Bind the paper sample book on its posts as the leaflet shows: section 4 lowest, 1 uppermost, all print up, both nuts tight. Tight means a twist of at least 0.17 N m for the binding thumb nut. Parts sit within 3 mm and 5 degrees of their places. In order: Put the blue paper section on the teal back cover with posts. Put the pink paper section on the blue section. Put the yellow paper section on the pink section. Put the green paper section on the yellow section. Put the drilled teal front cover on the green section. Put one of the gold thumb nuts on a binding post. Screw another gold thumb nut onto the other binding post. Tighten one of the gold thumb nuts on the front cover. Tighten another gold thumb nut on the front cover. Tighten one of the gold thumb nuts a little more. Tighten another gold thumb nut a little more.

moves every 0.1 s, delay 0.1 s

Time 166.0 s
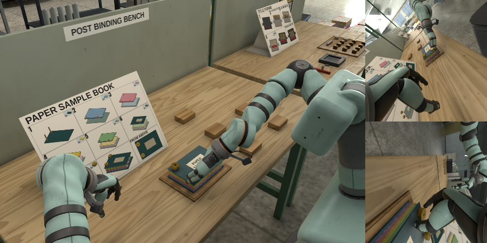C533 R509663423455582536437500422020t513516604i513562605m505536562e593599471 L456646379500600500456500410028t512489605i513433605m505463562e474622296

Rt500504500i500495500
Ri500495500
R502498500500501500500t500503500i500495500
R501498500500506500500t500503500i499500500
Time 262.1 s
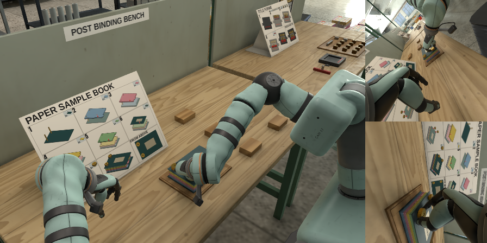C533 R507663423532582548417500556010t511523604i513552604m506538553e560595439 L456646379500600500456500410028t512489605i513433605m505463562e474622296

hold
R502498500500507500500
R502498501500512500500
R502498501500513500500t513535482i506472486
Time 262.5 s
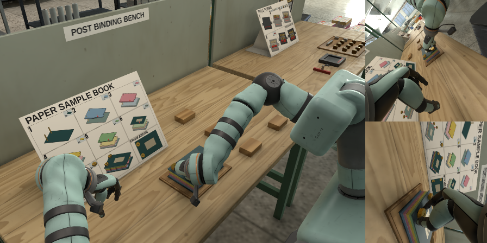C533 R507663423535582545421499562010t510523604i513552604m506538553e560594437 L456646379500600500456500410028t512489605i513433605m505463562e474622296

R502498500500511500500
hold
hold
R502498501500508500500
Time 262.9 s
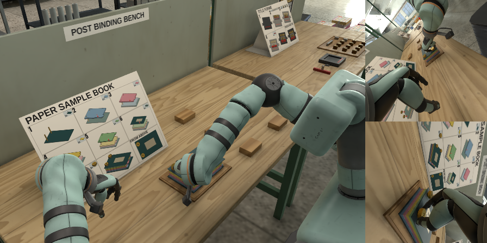C533 R507663423540582542428499570010t511523604i514552604m506538553e558593433 L456646379500600500456500410028t512489605i513433605m505463562e474622296

R502498501500513500500
R502498501500513500500
R502498501499511500500
hold
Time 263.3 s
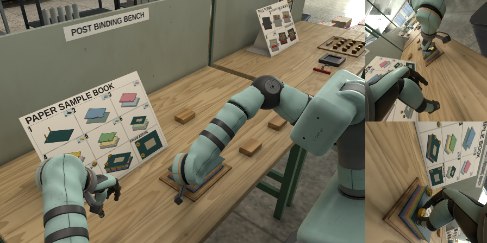C533 R507663423545582535439499580010t510523604i514552604m506538553e557593429 L456646379500600500456500410028t512489605i513433605m505463562e474622296

R502498500500503500500
Rt514536481
hold
R503498500t512529488i503478491
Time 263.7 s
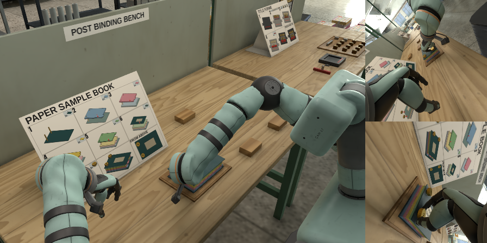C533 R507663423546582534442499581010t511522604i514552604m506538553e557593428 L456646379500600500456500410028t512489605i513433605m505463562e474622296

Rt499509498i501492498
Rt493495501i500500499
Rt492494501i499500499
Rt492495500i499501499
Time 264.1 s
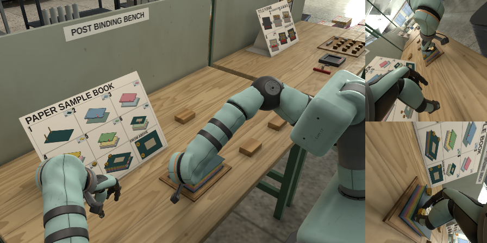C533 R507663423547582533443500582011t517523604i514554605m506538553e556593428 L456646379500600500456500410028t512489605i513433605m505463562e474622296

Rt495497500i500501500
Rt498494499i500505500m500500501
Rt500493500i499510501m500499505
Rt501496500i499510501
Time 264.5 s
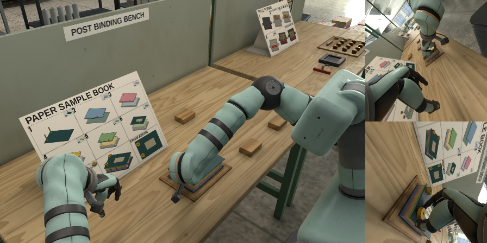C533 R508663423547582533443500582019t511517604i514558605m506538553e557593428 L456645379500600500456500410028t512489605i513433605m505463562e474622297

Ri499504500m499500505
Rm499500505
Rt501501500
R501497500500498500500i500499500m500499503
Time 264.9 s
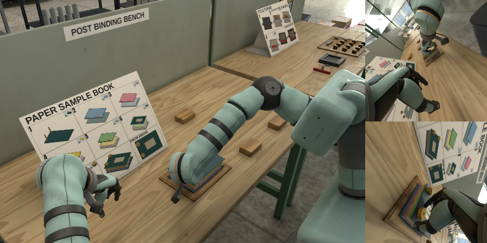C533 R507663423547582533443500582024t512514604i513564605m505537560e556593428 L456646379500600500456500410028t512489605i513433605m505463562e474622296

R501489499500491500500e503500509
R501482498500482500500e508498519
R497484503500474500500
R492490509500469500500
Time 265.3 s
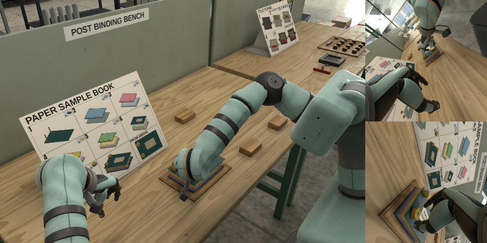C533 R507658423539582542427500569022t512515604i513563605m505536562e559591432 L456645379500600500456500410028t512489605i513433605m505463562e474622296

R488495513500466500500
R486498515500465500500
R486500515500466500500
R487501515500466501500
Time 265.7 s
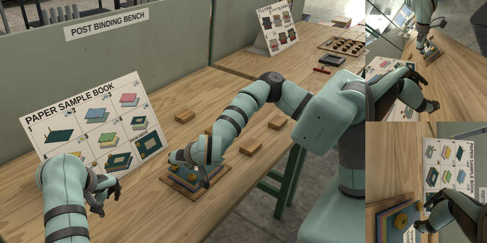C533 R500657429514582556403501524022t512515604i513563605m505536562e565599450 L456646379500600500456500410028t512489605i513433605m505463562e474622296

R491506512500469501500
R495511509500475501500
R498513505500482500500
R501512502500489500500
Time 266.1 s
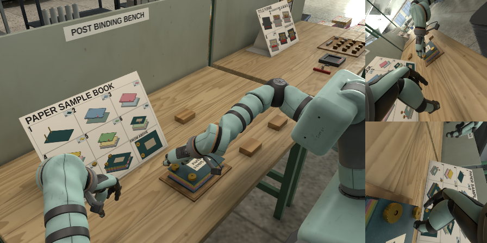C533 R495660434489582557402500482022t512515604i513563605m505536562e575611464 L456645379500600500456500410028t512489605i513433605m505463562e474622296

R501506501500500500500
R501501500499508500500
R501499499499508501500
hold
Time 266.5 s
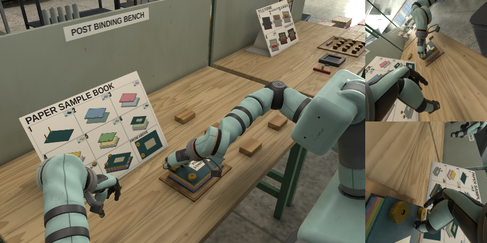C533 R495663434490582557401500483022t512515604i513563605m505536562e575614465 L456646379500600500456500410028t512489605i513433605m505463562e474622296

hold
hold
Rt500505500i500496500
hold
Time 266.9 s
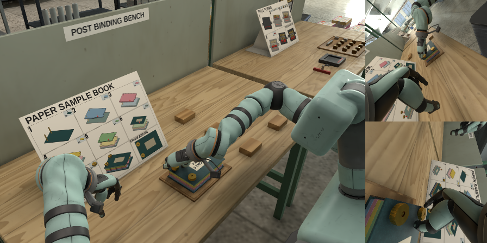C533 R495663434491582557401499485022t512515604i513563605m505536562e575614464 L456646379500600500456500410028t512489605i513433605m505463562e474622296

R502498499i500496500
Rt500504500i500496500
Ri500496500
Rt500503500i500496500
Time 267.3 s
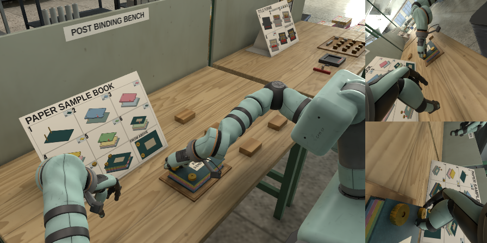C533 R495663434491582557401499485014t513520604i513558605m505536562e575614464 L456646379500600500456500410028t512489605i513433605m505463562e474622296

Rt500504500i500496500
Rt500504500i500496500
Rt500505499i500495499
Rt502518494i503482494m500500498
Rt503530487i505471486m500500497
Rt504533484i506469483
Rt504533484i505468483m500500497
hold
Rm500500497
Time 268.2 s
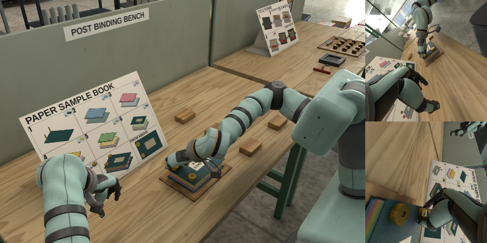C533 R495663434491582557401499485008t512524604i513553605m505536558e575614464 L456646379500600500456500410028t512489605i513433605m505463562e474622296

hold
R501498500500503499500
R500498500500507499500t505533483m500500498
R500498499500509500500
R501498500500510501500
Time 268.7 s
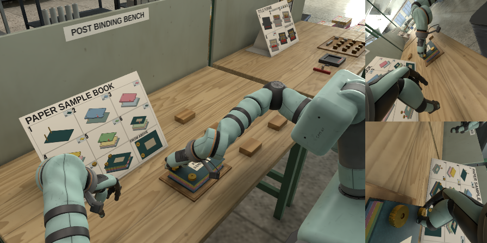C533 R495663434494582557401500489008t512524604i514553605m505536556e573613463 L456646379500600500456500410028t512489605i513433605m505463562e474622296

R501498500501508500500m500501498
hold
R502498500500501500500
Rt508534483
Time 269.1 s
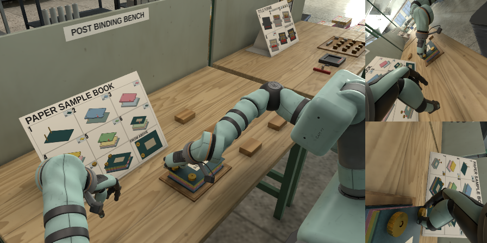C533 R495663434500582558400500500009t510524604i514553605m505537553e571612460 L456646379500600500456500410028t512489605i513433605m505463562e474622296

hold
R501498500500503500500
R501498500500509500500
R501498500500512500500
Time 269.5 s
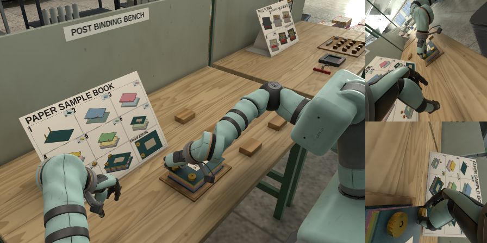C533 R495663434500582557400499501009t510524604i514553605m505537553e571612460 L456646379500600500456500410028t512489605i513433605m505463562e474622296

R501498500500511500500
R501498500500508500500
Rt511534483i505469484
hold
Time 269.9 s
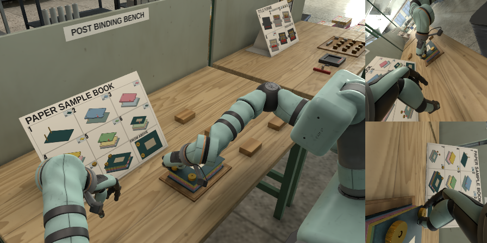C533 R494663434508582556401499516009t509524604i514553605m505537553e567611456 L456646379500600500456500410028t512489605i513433605m505463562e474622296

R502497500501501499500
hold
R502498500
R502498500500504500500
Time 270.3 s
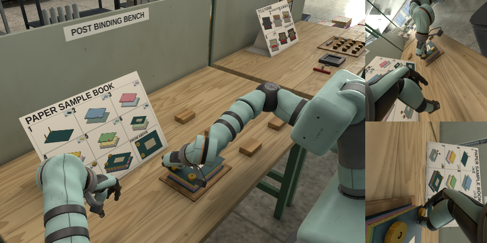C533 R494663434509582557401499516009t510524604i514553605m505537553e567611456 L456646379500600500456500410028t512489605i513433605m505463562e474622296

R501498500500510500500
R501498501500513500500
R501498500500511500500t511535482i505470484
R502498500500508500500
